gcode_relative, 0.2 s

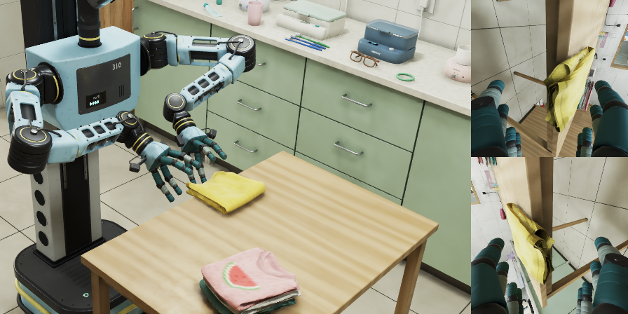R 478 -34 805, 85 21 -49, -50 0 -87, 112, tips 18 -66 131, 19 67 131, -19 66 131, -19 -66 131. L 481 61 804, 84 -22 -49, 50 -1 87, 112, tips 19 66 131, 19 -67 131, -19 -66 132, -19 66 131. Base. Camera 1565 -1154 1766, -55 68 -49, 75 66 7

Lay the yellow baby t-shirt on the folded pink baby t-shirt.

T1 G91 G1 X9.0 Y1.7 Z-5.1
T2 G91 G1 X8.3 Y-1.4 Z-4.2 A-0.1 B-0.1 C-0.2 S111.7
